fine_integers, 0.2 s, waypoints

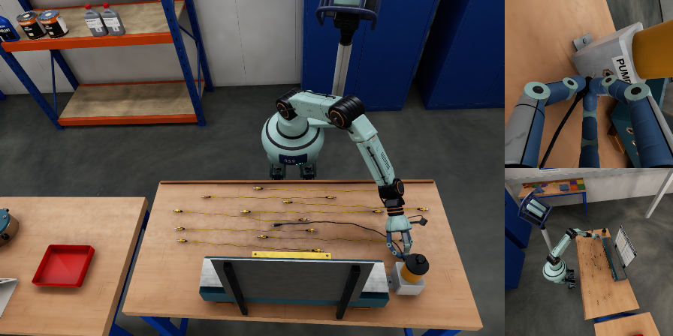R 635 406 56, 83 14 -54, 41 -81 42, 8, tips 0 -13 146, 7 5 143, -11 8 146. Base. Camera 1204 -18 1310, -62 -11 -78, -6 99 -10
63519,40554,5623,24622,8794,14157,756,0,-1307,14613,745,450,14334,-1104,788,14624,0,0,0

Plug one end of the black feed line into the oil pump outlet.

63494,40346,6311,24747,7436,13642,0,0,-914,14421,804,428,14326,-808,197,14330,-14,-4,0
